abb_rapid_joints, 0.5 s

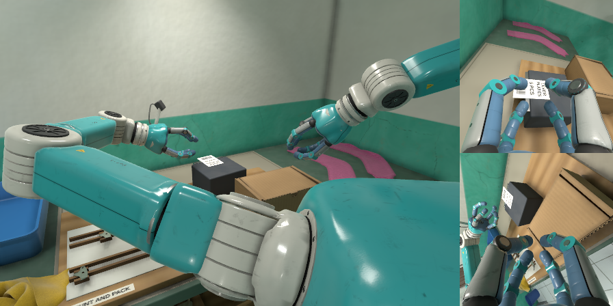R joints 139 28 -97 100 -82 30 88, 400 178 197, 33 64 -70, -81 -18 -55, 18, tips 0 -16 123, 16 0 123, 0 15 123, -15 0 123. L joints 63 97 -66 76 -5 66 -119, 522 457 147, 45 -82 -35, -28 -50 82, 36, tips 0 25 123, 25 0 123, 0 -25 123, -25 0 123. Torso joints 295. Base. Camera -200 258 415, 92 11 -37, 12 -99 0
T_ROB_R: MoveAbsJ [138.8,27.9,-96.8,99.6,-81.6,30.2,87.7], vmax, fine, tool0;
T_ROB_R: g_MoveTo 17.7;
T_ROB_R: Set_thumb [0.0,-15.7,123.0];
T_ROB_R: Set_index [15.8,0.0,123.3];
T_ROB_R: Set_middle [0.0,15.5,123.1];
T_ROB_R: Set_ring [-15.1,0.0,123.1];
T_ROB_L: MoveAbsJ [62.8,97.3,-65.9,76.3,-4.8,65.6,-118.9], vmax, fine, tool0;
T_ROB_L: g_MoveTo 35.8;
T_ROB_L: Set_thumb [0.0,24.6,123.3];
T_ROB_L: Set_index [24.7,0.0,123.4];
T_ROB_L: Set_middle [0.0,-24.6,123.4];
T_ROB_L: Set_ring [-24.8,0.0,123.2];
Set_torso [295.1];
Set_base [0.0,0.0,0.0];

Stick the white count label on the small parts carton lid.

T_ROB_R: MoveAbsJ [142.2,25.9,-99.7,100.4,-93.9,24.1,107.4], vmax, fine, tool0;
T_ROB_R: g_MoveTo 18.0;
T_ROB_R: Set_thumb [0.0,-16.2,123.1];
T_ROB_R: Set_index [16.2,0.0,123.4];
T_ROB_R: Set_middle [0.0,15.8,123.2];
T_ROB_R: Set_ring [-15.4,0.0,123.2];
T_ROB_L: MoveAbsJ [62.7,81.3,-63.3,48.7,-8.4,85.8,-140.7], vmax, fine, tool0;
T_ROB_L: Set_thumb [0.0,24.7,123.3];
T_ROB_L: Set_index [24.8,0.0,123.3];
T_ROB_L: Set_middle [0.0,-24.7,123.6];
